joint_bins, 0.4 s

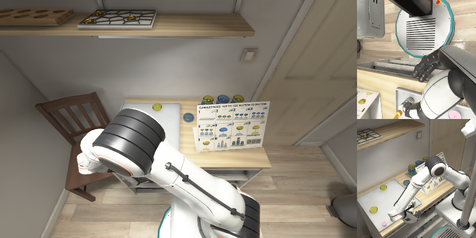R joints -69 40 104 -47 87 -90, 312 284 106, 59 -74 -33, -56 -9 -82, 65, tips 21 24 177, 34 109 178, 9 110 178, -14 57 94, -30 55 85. Torso joints 586. Base. Head 0 50. Camera 17 159 828, 64 0 -77, 0 -100 0

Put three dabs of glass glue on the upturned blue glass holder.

121 133 138 115 131 89 122 128 128 128 128 128 128 128 128 128 128 128 128 128 128 128 128 128 128 128 128 128
